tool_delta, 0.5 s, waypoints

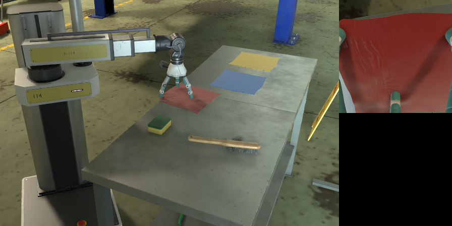R 33 772 1613, 0 100 0, 90 0 43, 142, tips 0 -82 147, 71 41 147, -71 41 147. Camera 792, 0 48 88, 100 0 0

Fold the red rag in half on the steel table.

R500500483t500500499i500500500m500500500
